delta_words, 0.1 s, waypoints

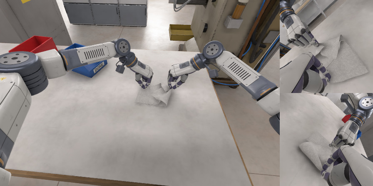R 157 460 467, -12 99 2, -99 -13 8, 0, tips 16 39 123, 17 55 124, 7 44 65, -10 42 58, -22 41 52. L 20 477 485, 0 100 1, -100 0 7, 0, tips 11 -43 122, 18 -48 122, 7 -45 63, -10 -43 56, -22 -42 51. Base. Camera 490, 0 73 68, 100 0 0

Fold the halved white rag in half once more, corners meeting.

R right 1 down 4 away 1 tipright 1 open 18t499484502i498516502m499499508r500498507l501498507 L left 1 down 6 tipaway 0t509468483i506527482m500501501r500500500l501501500 B500500500
